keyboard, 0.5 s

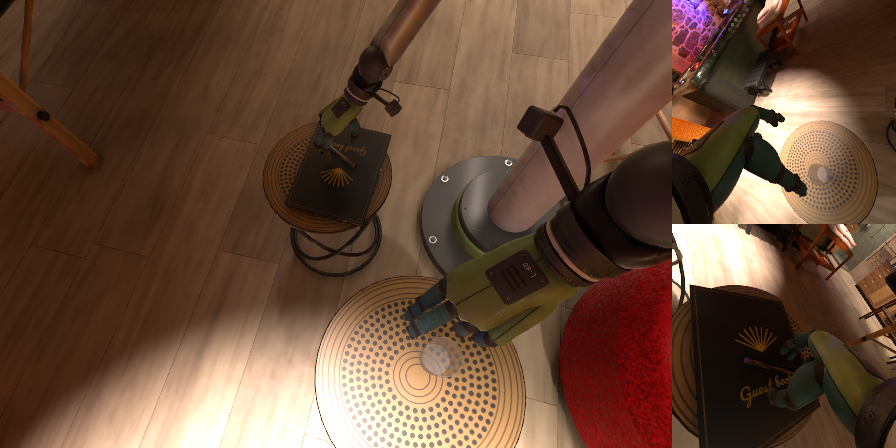R -33 784 547, 0 100 -1, -87 0 -50, 59, tips 15 11 124, 24 86 126, 6 85 125, -10 40 66, -21 39 59. L 117 434 87, 0 100 0, 90 0 43, 96, tips 15 12 123, 24 -105 124, 6 -106 125, -10 -40 66, -21 -39 60. Camera 1247, -5 92 39, 100 6 0

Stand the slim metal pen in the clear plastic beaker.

R> f8 w1 x16 thumb 0 5 0 index 0 -6 0 middle 0 -7 0
